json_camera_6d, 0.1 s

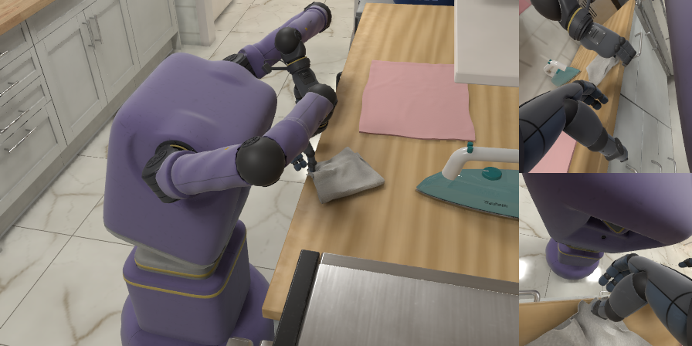R 117 -19 1370, 26 89 37, -56 -17 81, 28, tips 17 18 106, 26 62 107, 7 62 107. L 134 -164 1494, 15 75 65, -47 -52 71, 75, tips 17 5 106, 26 -85 107, 7 -85 107. Camera 1730, -6 -79 -61
{"right": {"position": [0.117, -0.019, 1.370], "rotation": [-0.785, 0.414, -0.461, -0.563, -0.168, 0.809], "gripper": 0.028, "thumb": [0.017, 0.018, 0.106], "index": [0.026, 0.062, 0.107], "middle": [0.007, 0.062, 0.107]}, "left": {"position": [0.134, -0.164, 1.494], "rotation": [-0.871, 0.410, -0.270, -0.467, -0.523, 0.713], "gripper": 0.075, "thumb": [0.017, 0.005, 0.106], "index": [0.026, -0.085, 0.107], "middle": [0.007, -0.085, 0.107]}}

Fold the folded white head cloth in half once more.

{"right": {"position": [0.118, -0.018, 1.368], "rotation": [-0.785, 0.414, -0.460, -0.552, -0.131, 0.824], "gripper": 0.020, "thumb": [0.017, 0.023, 0.106], "index": [0.026, 0.059, 0.106], "middle": [0.007, 0.059, 0.107]}, "left": {"position": [0.134, -0.164, 1.494], "rotation": [-0.871, 0.410, -0.271, -0.467, -0.523, 0.713], "gripper": 0.075, "thumb": [0.017, 0.005, 0.106], "index": [0.026, -0.086, 0.107], "middle": [0.007, -0.086, 0.107]}}
